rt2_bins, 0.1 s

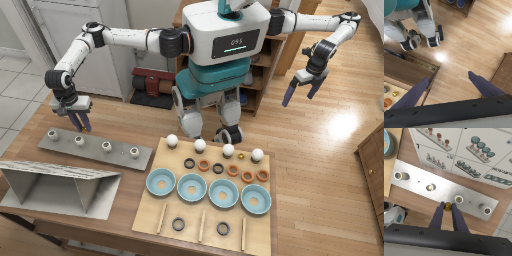R 156 -655 135, 0 1 -100, -36 -93 -1, 23. L 344 250 162, 0 0 -100, 0 100 0, 128. Base. Camera 865 -495 935, -55 25 -79, 37 93 3

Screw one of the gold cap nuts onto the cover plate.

0 122 112 123 128 128 119 255 128 128 128 128 128 128 0 128 128 128
